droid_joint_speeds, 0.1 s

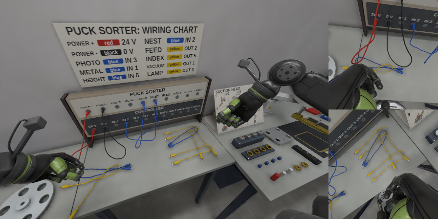R joints 120 90 -95 116 118 -89 106, 352 -298 329, -4 87 -49, 37 -44 -82, 14, tips 17 27 106, 17 67 108, 7 43 74, -10 40 66, -21 40 59. L joints 80 73 -70 136 87 -73 102, 353 164 230, -21 -64 -74, -81 -31 50, 13, tips 18 -27 106, 17 -67 108, 6 -44 74, -10 -41 66, -21 -39 59. Torso joints 474. Base. Head -17 36. Camera 106 -27 608, 77 -24 -59, -29 -96 0

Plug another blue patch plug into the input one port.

[0.00, 0.00, 0.00, 0.00, 0.00, 0.00, 0.00, 0.86, 0.000, 0.000, 0.000, 0.000, 0.000, 0.000, 0.000, 0.000, 0.000, 0.000, 0.000, 0.000, 0.000, 0.000, 0.000, -0.57, -0.14, -0.33, 0.22, -1.39, 0.79, -0.71, 0.86, 0.000, 0.000, 0.000, 0.000, 0.000, 0.000, 0.000, 0.000, 0.000, 0.000, 0.000, 0.000, 0.000, 0.000, 0.000, 0.000, 0.000, 0.000, 0.00, 0.00, 0.00]
